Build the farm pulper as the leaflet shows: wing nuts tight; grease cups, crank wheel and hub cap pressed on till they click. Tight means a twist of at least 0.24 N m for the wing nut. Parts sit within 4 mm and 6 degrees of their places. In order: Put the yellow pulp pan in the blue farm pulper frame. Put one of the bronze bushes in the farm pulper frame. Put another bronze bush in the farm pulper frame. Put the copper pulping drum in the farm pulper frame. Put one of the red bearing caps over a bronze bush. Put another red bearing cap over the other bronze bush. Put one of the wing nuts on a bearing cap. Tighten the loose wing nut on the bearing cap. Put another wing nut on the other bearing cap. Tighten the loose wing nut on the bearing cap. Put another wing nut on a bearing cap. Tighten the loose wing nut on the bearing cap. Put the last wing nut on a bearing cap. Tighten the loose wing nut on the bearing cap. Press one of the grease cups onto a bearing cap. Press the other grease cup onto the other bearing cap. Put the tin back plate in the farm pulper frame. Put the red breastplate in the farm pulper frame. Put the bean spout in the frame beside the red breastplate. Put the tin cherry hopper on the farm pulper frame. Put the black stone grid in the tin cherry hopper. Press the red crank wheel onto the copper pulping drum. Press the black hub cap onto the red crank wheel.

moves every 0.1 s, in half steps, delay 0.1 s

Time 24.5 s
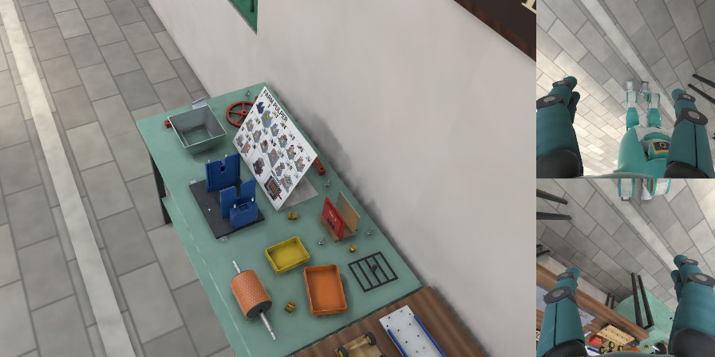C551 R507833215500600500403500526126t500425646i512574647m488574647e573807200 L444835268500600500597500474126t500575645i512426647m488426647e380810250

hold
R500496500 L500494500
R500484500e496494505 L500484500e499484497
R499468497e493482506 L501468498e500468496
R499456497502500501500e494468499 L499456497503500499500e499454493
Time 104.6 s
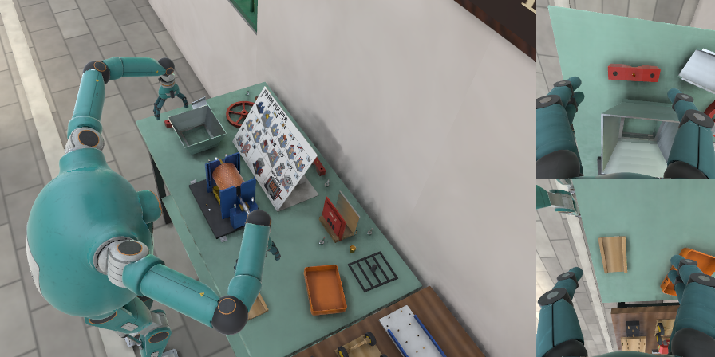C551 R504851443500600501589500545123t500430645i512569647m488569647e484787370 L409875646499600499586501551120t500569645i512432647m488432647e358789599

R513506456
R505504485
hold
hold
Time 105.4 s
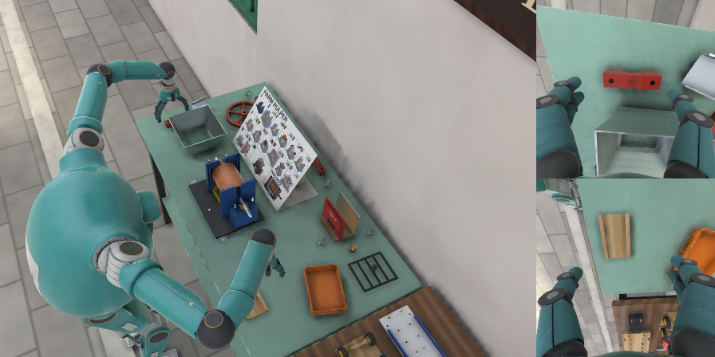C551 R507853432500600501589500545123t500430645i512569647m488569647e478785363 L409880648500600500586500551120t500569645i512432647m488432647e360792600

L510548507
L503532503
L499514502
L500506500
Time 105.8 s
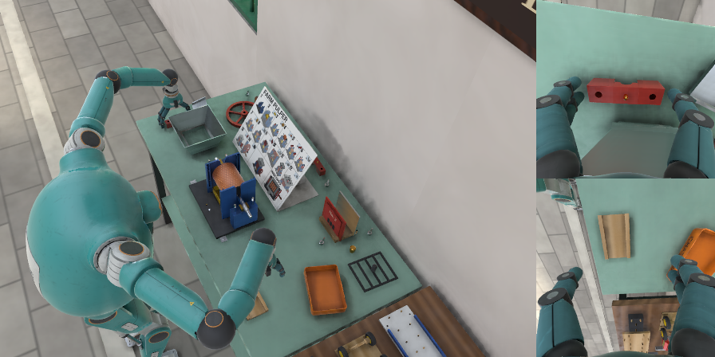C551 R507853432500600501589500545123t500430645i512569647m488569647e478785363 L411890649500600500586500551120t500569645i512432647m488432647e365799600

hold
hold
Lt500495500i500504500m500504500
Lt500487500i500512500m500512500
Li500512500m500512500
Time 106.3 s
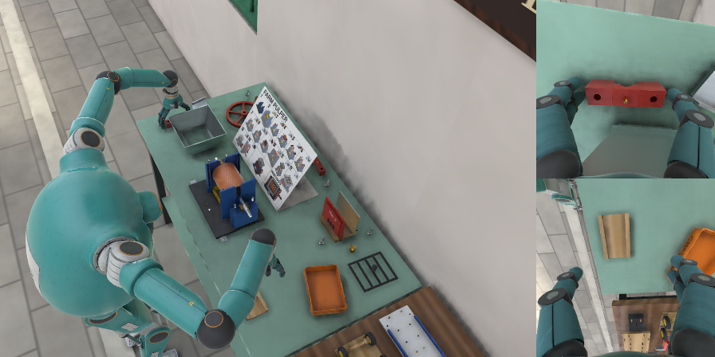C551 R507853432500600501589500545123t500430645i512569647m488569647e478785363 L411891649500600500586500551116t500567646i512434647m488434647e365799600

Lt500491500i500512500m500512500
Lt500495500i500505500m500505500
Lt500502501i500504500m500504500
Lt500487502i500513501m500514501
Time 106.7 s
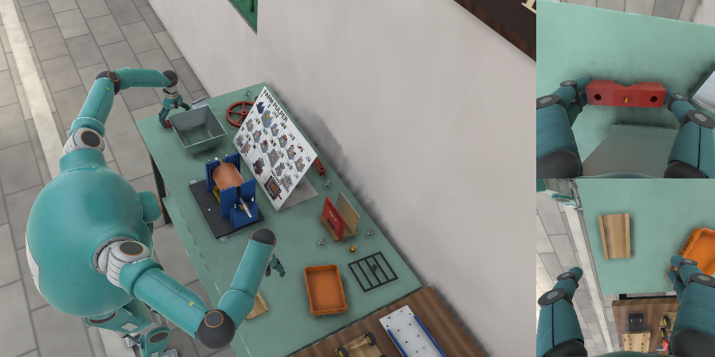C551 R507853432500600501589500545123t500430645i512569647m488569647e478785363 L411891649500600500586500551097t500558645i512444646m488444646e365799600

Lt500473501i500523500m500524500
Lt500466499i500525500m500526500
Lt500464497i500529498m500529498
L500498500t500463496m500529498
L500486500t500464496
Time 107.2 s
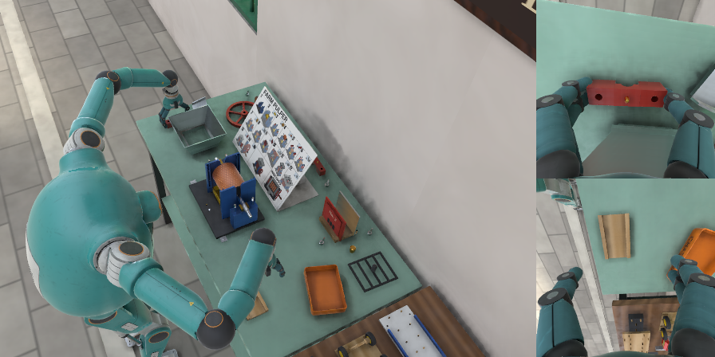C551 R507853432500600501589500545123t500430645i512569647m488569647e478785363 L411890649500600500586499551094t500557646i512447647m488447647e365799600

L499472502t500467497i500527498m500528498
L501464503t500469498i500526498m500526498
L502464501t500472499i500524499m500524499
L503476499t500474499i500521499m500522499
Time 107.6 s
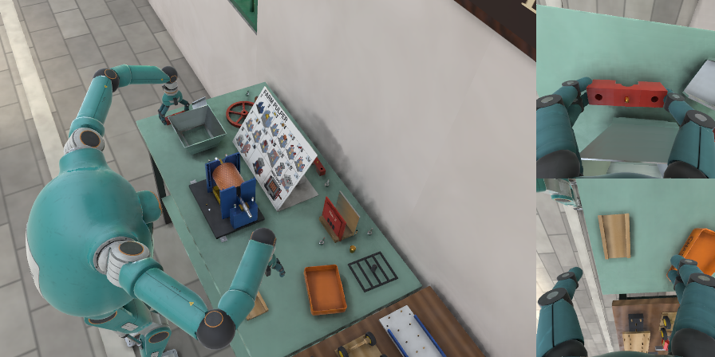C551 R507853432500600501589500545123t500430645i512569647m488569647e478785363 L411885649500600500586500551094t500558646i512447647m488447647e363797600

Lt500476500i500519500m500520500
Lt500478501i500518500m500519500
Lt500479501i500517500m500518500
L500492500m500517500
L499458497
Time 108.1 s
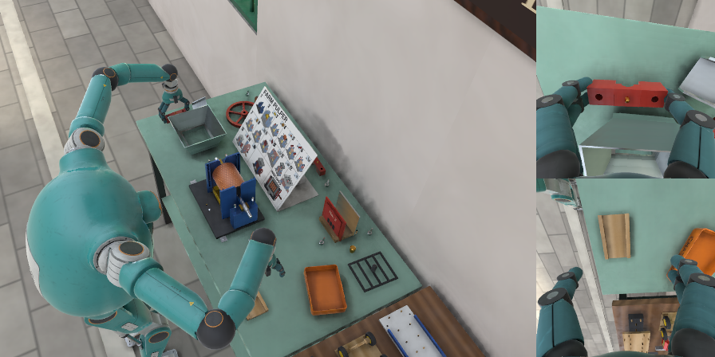C551 R507853432500600501589500545123t500430645i512569647m488569647e478785363 L411883649500600500586500551095t500558646i512447647m488447647e363795600

L499420497t500477500
L501390498
L504378495500502500500
L519380473t500476500i500518500m500519500
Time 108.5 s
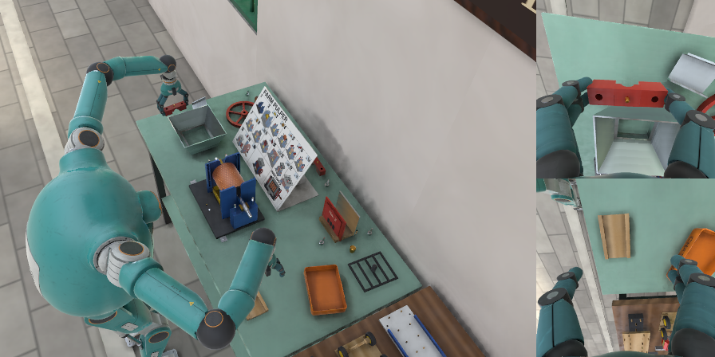C551 R507853432500600501589500545123t500430645i512569647m488569647e478785363 L411868649500600501586499551095t500558646i512447647m488447647e359788599

L534398445497502501500
L548432417497502501500
L559464397500502500500e500474496
L566490392500502500500
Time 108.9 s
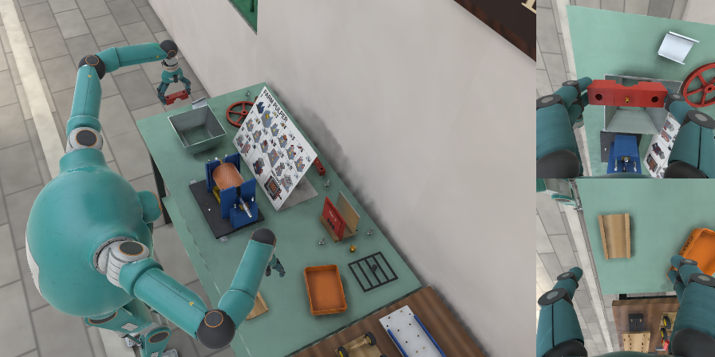C551 R507853432500600501589500545123t500430645i512569647m488569647e478785363 L418847638500600500587500550095t500558646i512447647m488447647e355780598

L572500394500504500500
L573506390
L574498389498502499500
L573494390498502499500
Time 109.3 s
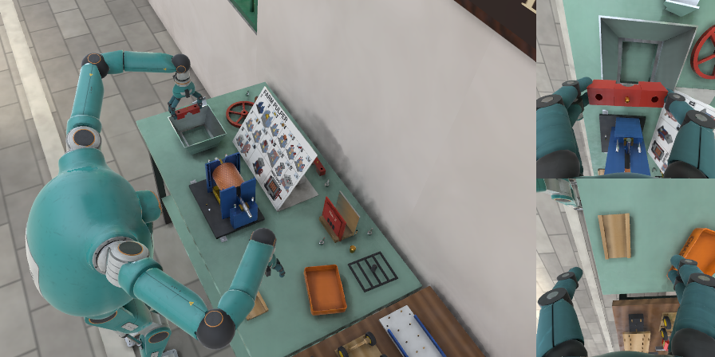C551 R507853432500600501589500545123t500430645i512569647m488569647e478785363 L432846615500600501588499548095t500558646i512447647m488447647e360778598

L572496394e564498498
L574498395498502499500e575498494
L575502396e581502490
L573502397500502500500
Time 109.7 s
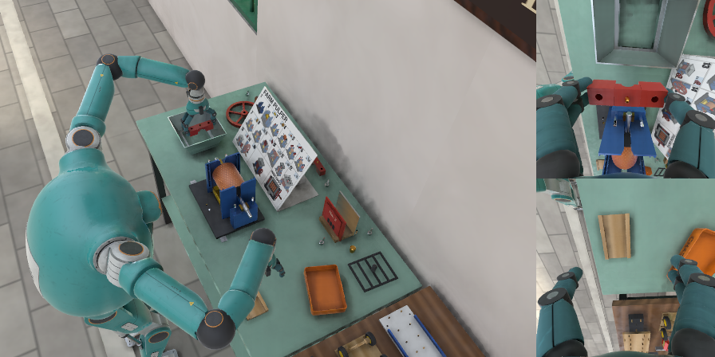C551 R507853432500600501589500545123t500430645i512569647m488569647e479785363 L448846591500600500588500547095t500558646i512447647m488447647e374779597

L567512401500504500500
L551524420
L535536446
L516528474
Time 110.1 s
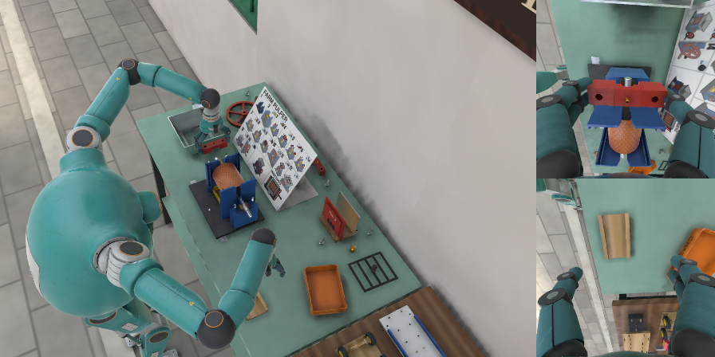C551 R507853432500600501589500545123t500430645i512569647m488569647e478785363 L461848570500600501589500545095t500558646i512447647m488447647e391781593

L504510491
hold
hold
L501498503496500498500
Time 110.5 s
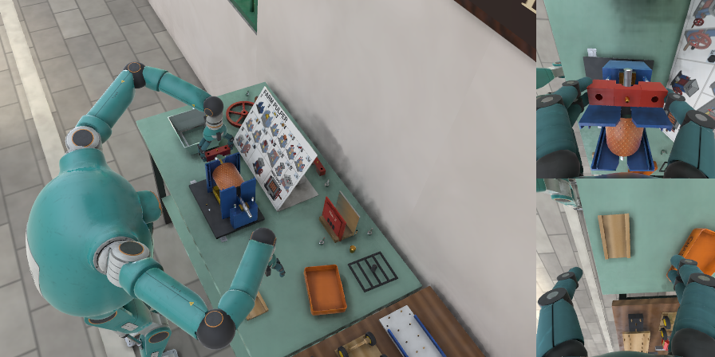C551 R507853432500600501589500545123t500430645i512569647m488569647e478785363 L463852567500600500589499545095t500558646i512447647m488447647e394782592

L503498503
L503498503496500498500
hold
hold
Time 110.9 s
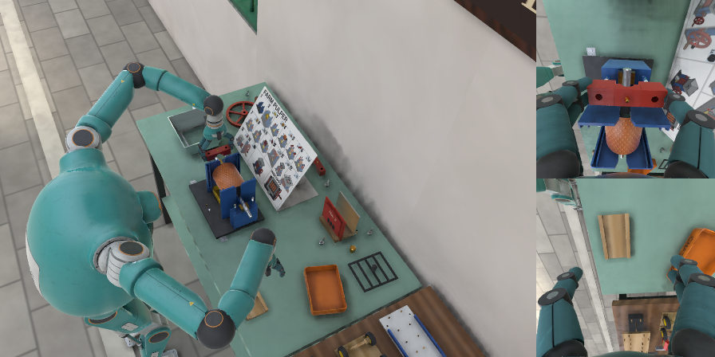C551 R507853432500600501589500545123t500430645i512569647m488569647e478785363 L464852567501600498589500545095t500558646i512447647m488447647e393783593

hold
L498508499
L496518500502500501500
L496520500
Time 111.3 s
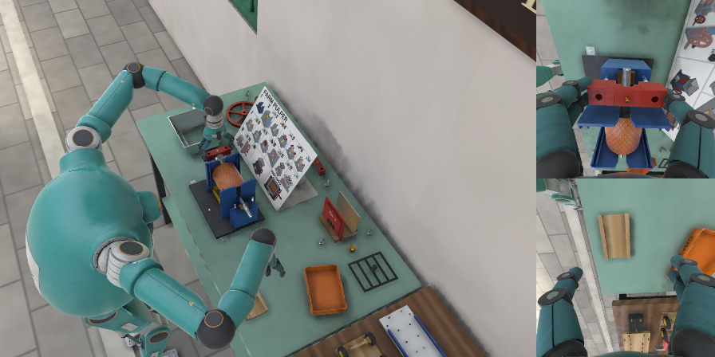C551 R507853432500600501589500545123t500430645i512569647m488569647e478785363 L464853567501600498589500545095t500558646i512447647m488447647e393783593

L500516500
L500520500
L500524500
L500524500
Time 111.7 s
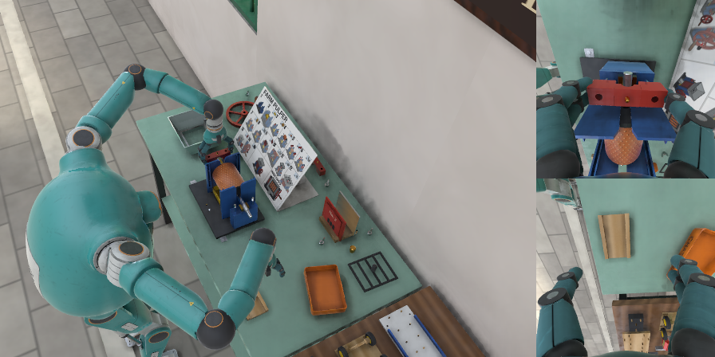C551 R507853432500600501589500545123t500430645i512569647m488569647e478785363 L463858567501600498589500545094t500558646i512447647m488447647e394785593

L502522501
L502516501
L502508501
L500502500
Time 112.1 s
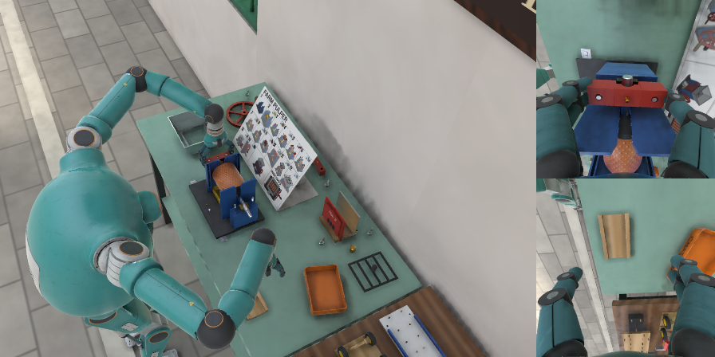C551 R507853432500600501589500545123t500430645i512569647m488569647e478785363 L464862567501600498589500545095t500558646i512447647m488447647e394787593

L496502498
L496504498
L498508499
L500510500
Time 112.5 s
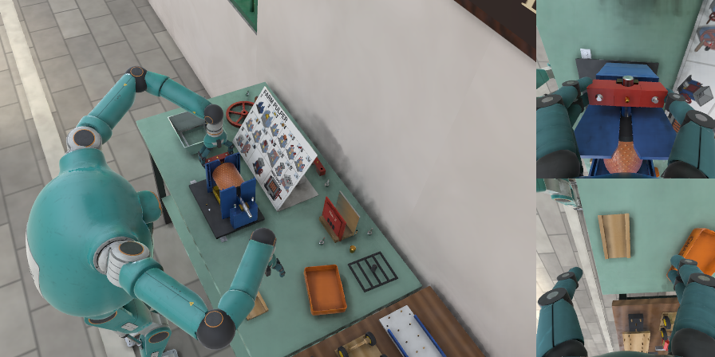C551 R507853432500600501589500545123t500430645i512569647m488569647e478785363 L463863567501600499589500545094t500558646i512447647m488447647e394788593

L500510500
L500506500
hold
hold
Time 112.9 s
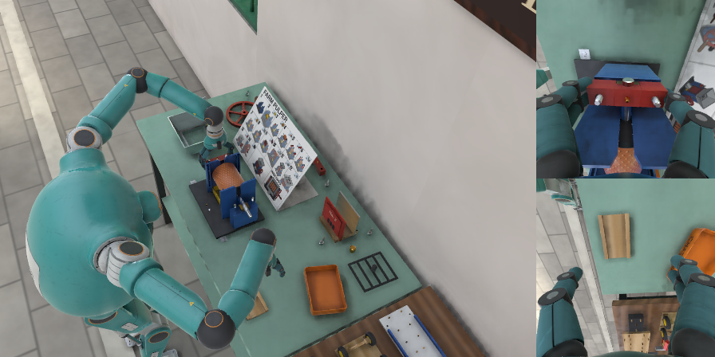C551 R507853432500600501589500545123t500430645i512569647m488569647e478785363 L463865567501600499589500545094t500558646i512447647m488447647e395789593

hold
L500500500t500488501i500509500m500509500
Lt500501500i500500501m500500501
Lt500502500i500498500m500498500
Lt500503500i500497500m500497500
Lt500503500i500497500m500497500
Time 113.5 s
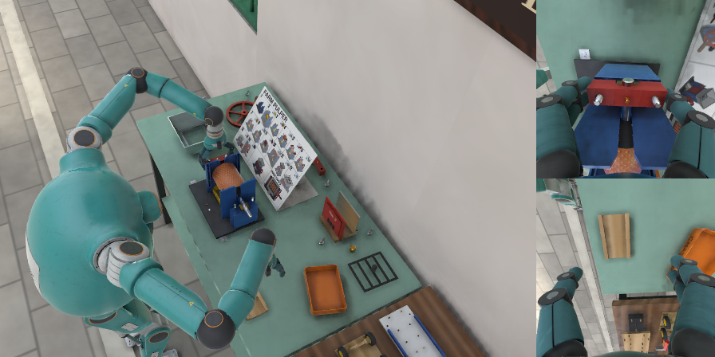C551 R507853432500600501589500545123t500430645i512569647m488569647e478785363 L463865567501600498589500545099t500561645i512445647m488444647e395789593

Lt500506500i500492500m500493500
Lt500507500i500490500m500490500
Lt500505500
Lt500502500
Lt500499500
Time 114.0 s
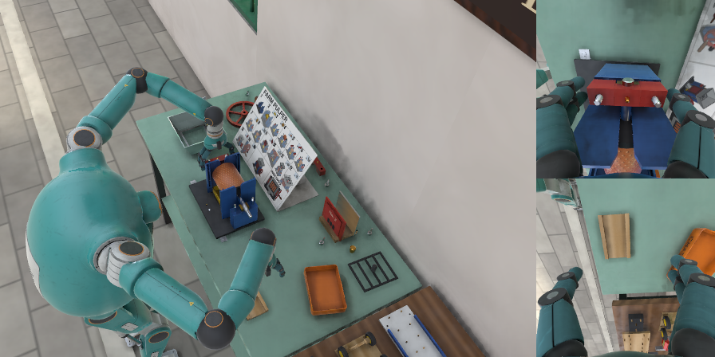C551 R507853432500600501589500545123t500430645i512569647m488569647e478785363 L463865567501600498589500545116t500568645i512435647m488435647e395789593

Lt500499500
hold
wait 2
L502480501t500502500i500498500m500498500
L502462501e496476498
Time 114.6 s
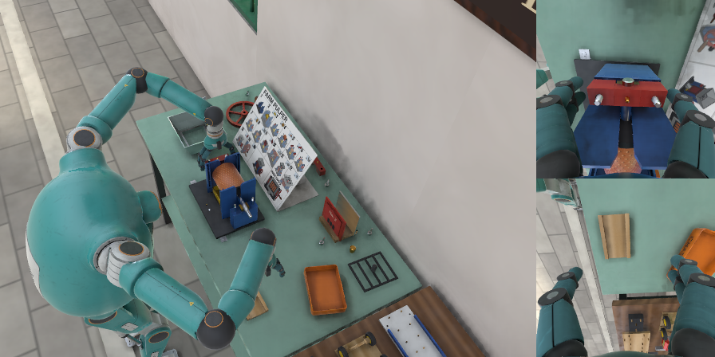C551 R507853432500600501589500545123t500430645i512569647m488569647e478785363 L463864567501600498589500545116t500567645i512434647m488434647e395789593

L500454500
L496454498
L480444487
L461428474
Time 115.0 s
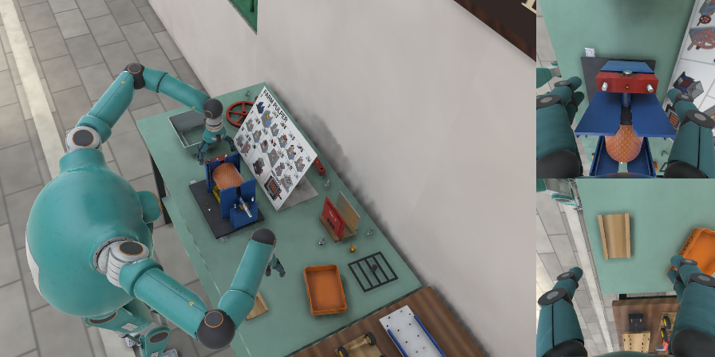C551 R507853432500600501589500545123t500430645i512569647m488569647e478785363 L463854567501600498589500545120t500569645i512432647m488432647e393784593

L446412469
L441406469
L445414471
L454430475
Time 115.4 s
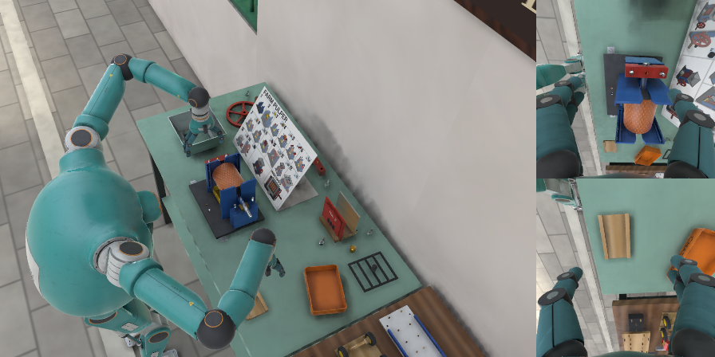C551 R507853432500600501589500545123t500430645i512569647m488569647e478785363 L451836560502600499589499545120t500569645i512432647m488432647e385775594

L472460485
L491486496
hold
hold
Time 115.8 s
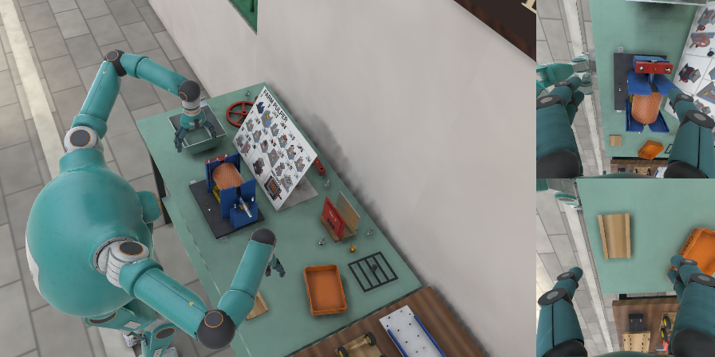C551 R507853432500600501589500545123t500430645i512569647m488569647e478785363 L446828558501600499589499545120t500569645i512432647m488432647e380771594

hold
hold
B501501498
B504504492
B508510484
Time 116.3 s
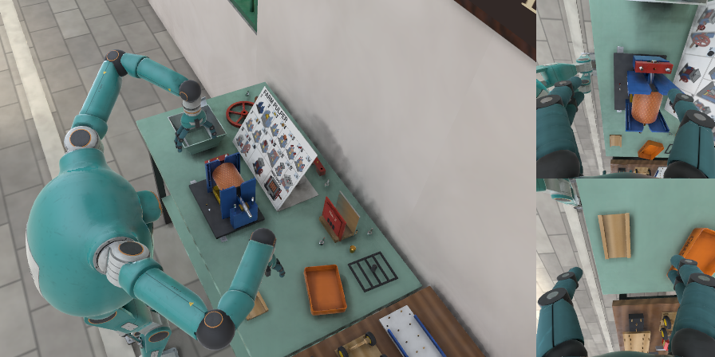C551 R507853431500600501590500545123t500430645i512569647m488569647e478785363 L447828558501600499589500545120t500569645i512432647m488432647e380771594

B512516475
B516521467
B520524460
B523528454
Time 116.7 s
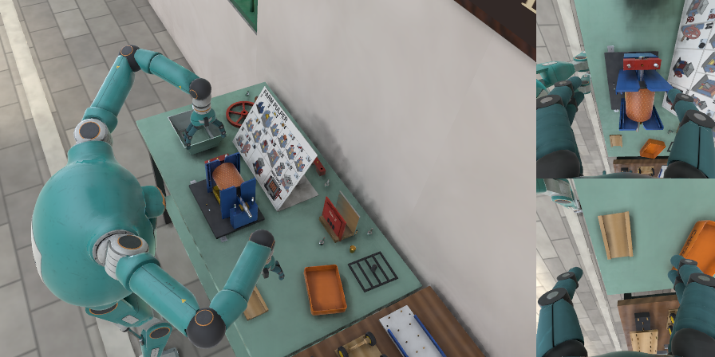C551 R506853430500600501593499537123t500430645i512569647m488569647e473785364 L456828561501600498593500537120t500569645i512432647m488432647e391771601

B526531448
B528533444
B529534441
B529535441
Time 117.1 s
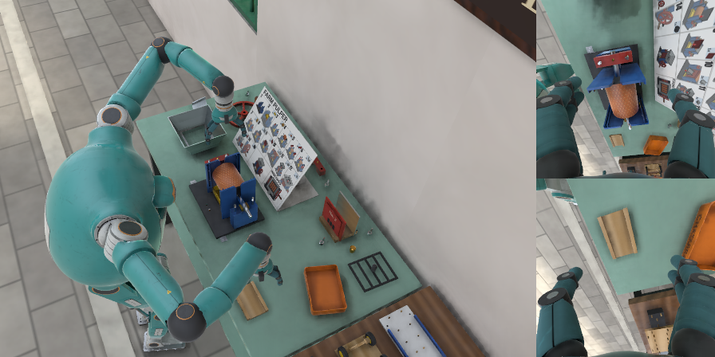C551 R504853428500600501598499522123t500430645i512569647m488569647e461785367 L476828565501600498597500522120t500569645i512432647m488432647e416771614

B529535441
B529534443
B527532445
B525530449
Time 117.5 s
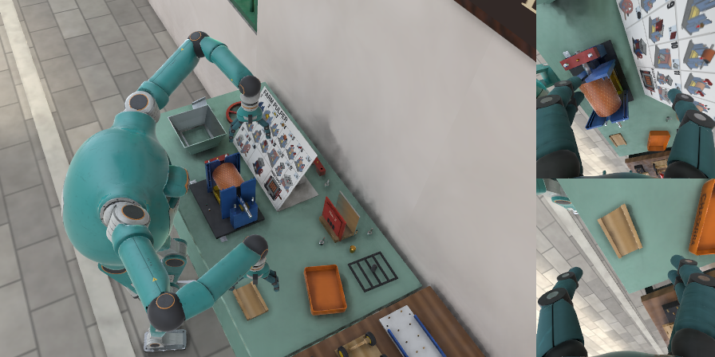C551 R501853426501600501600499505123t500430645i512569647m488569647e449785373 L498828566500600498600500505120t500569645i512432647m488432647e448771625

B522528454
B519524461
B516519468
B512515476
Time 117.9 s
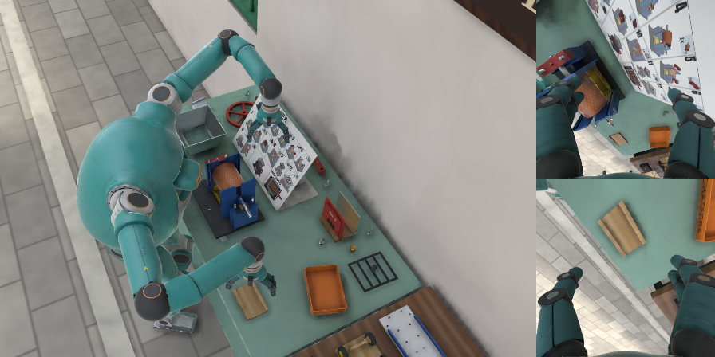C551 R499853424501600501600500491123t500430645i512569647m488569647e439785380 L514828564500600498600500492120t500569645i512432647m488432647e474771629

B507510484
B503504492
hold
hold
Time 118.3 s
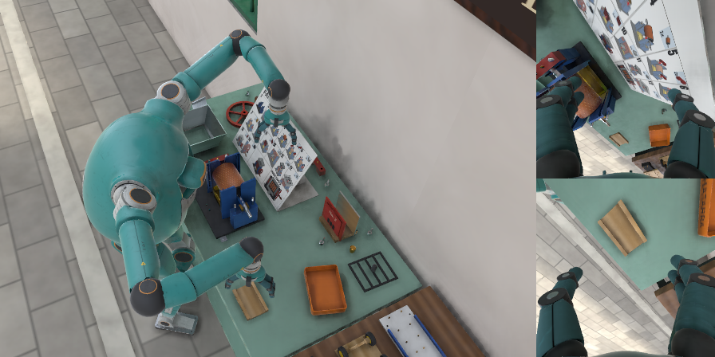C551 R498853424500600501599500487123t500430645i512569647m488569647e436785382 L519828562500600498599500488120t500569645i512432647m488432647e484771629

hold
hold
hold
Le496488498
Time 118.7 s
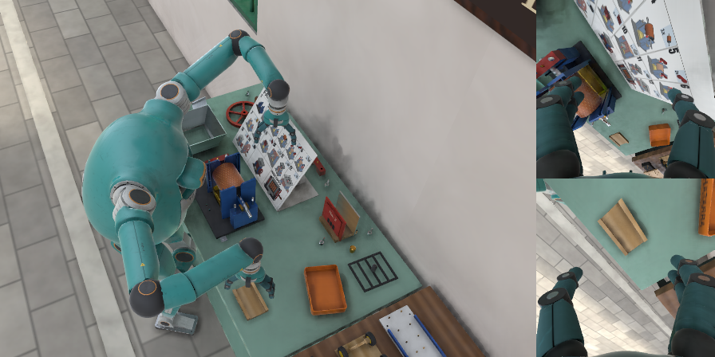C551 R498853424500600501599500487123t500430645i512569647m488569647e436785382 L519828562500600498599500488120t500569645i512432647m488432647e484771629

Le492470494
Le487454490
Le487456490
Le487460490
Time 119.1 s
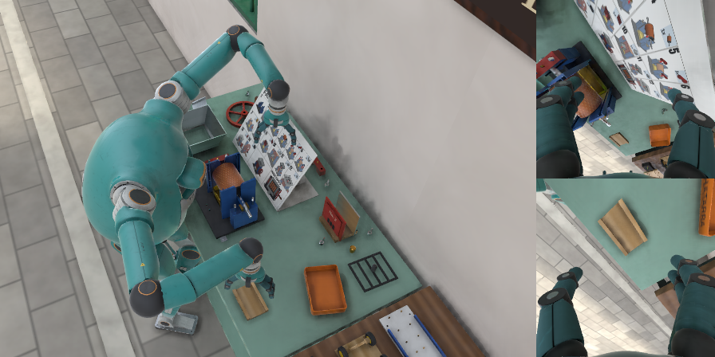C551 R498853424500600501599500487123t500430645i512569647m488569647e436785382 L519828562500600498599500488120t500569645i512432647m488432647e482766628

Le489458484
Le487454485
Le488458482
Re500496500 Le487456481
